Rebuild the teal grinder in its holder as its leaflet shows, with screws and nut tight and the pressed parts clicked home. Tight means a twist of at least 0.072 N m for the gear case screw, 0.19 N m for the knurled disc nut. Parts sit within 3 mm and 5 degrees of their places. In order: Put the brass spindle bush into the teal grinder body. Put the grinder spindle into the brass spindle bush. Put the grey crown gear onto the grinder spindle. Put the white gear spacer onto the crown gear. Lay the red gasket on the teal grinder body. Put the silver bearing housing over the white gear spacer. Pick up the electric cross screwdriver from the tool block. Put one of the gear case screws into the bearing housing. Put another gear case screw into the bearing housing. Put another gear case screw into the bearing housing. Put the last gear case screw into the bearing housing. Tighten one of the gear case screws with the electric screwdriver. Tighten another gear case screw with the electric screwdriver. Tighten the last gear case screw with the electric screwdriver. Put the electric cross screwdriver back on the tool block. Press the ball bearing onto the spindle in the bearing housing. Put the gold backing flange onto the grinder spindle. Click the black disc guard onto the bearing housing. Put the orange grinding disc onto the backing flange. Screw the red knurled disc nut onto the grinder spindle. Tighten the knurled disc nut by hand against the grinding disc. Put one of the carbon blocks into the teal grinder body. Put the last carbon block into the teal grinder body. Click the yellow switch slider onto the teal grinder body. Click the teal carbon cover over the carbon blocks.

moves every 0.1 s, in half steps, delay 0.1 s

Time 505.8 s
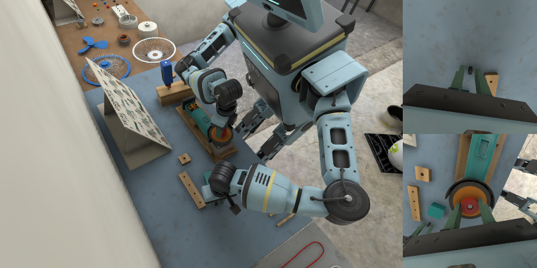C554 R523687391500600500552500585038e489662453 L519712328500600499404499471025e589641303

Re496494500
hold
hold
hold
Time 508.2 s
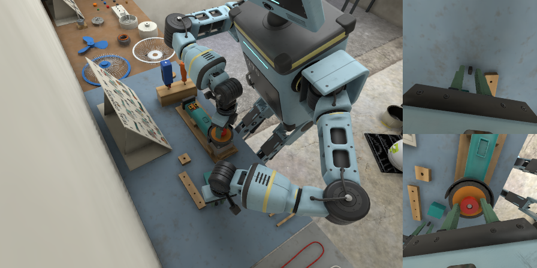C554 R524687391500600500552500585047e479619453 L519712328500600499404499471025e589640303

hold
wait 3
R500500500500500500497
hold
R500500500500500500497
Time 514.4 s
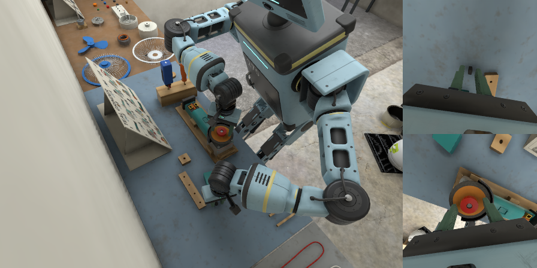C554 R523687391500600500405500530058e479623453 L519712328500600499404499471025e589640303

R500500500500438500500
R500500500500438500500
R500500500500438500500
R500500500500438500500
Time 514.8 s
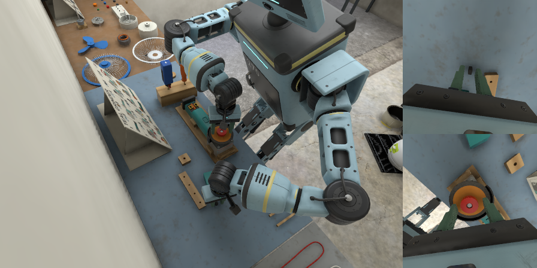C554 R523687391500600500401500484058e479624453 L519712328500600499404499471025e589640303

R500500500498438499500
R500500500498438499500
R500500500500440500500
R501500498500438500500
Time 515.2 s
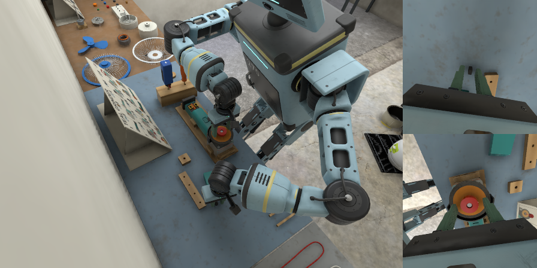C554 R523687391500600499419500441058e478625454 L518712328500600499404499471025e589640303

R503500499500438500500
R500500500500452500500
R500500500500476500500
hold
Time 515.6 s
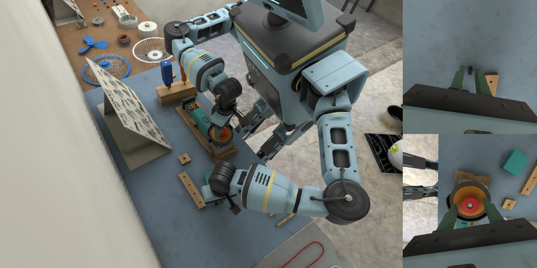C554 R523687391501600500446500416058e478626454 L519712328500600499404499471025e589640303

hold
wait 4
R500500500500500500497
hold
R500500500500500500497
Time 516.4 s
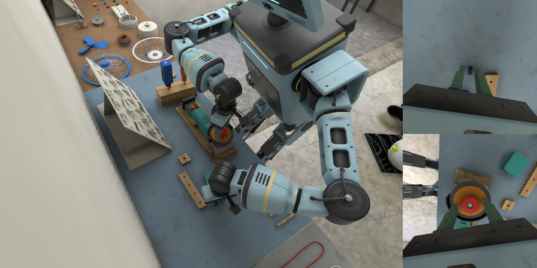C554 R523687391501600500448500415055e478626454 L519712328500600499404499471025e589640303

R500500500500500500497
R500500500500500500497
R500500500500500500497
R500500500500500500497
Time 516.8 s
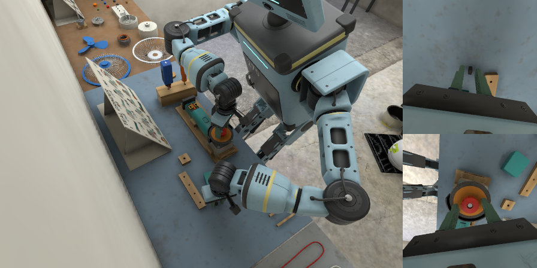C554 R523687391501600500448500415049e478626454 L519712328500600499404499471025e589640303

R500500500500500500497
R500500500500500500497
R500500500500500500497
R500500500500500500497
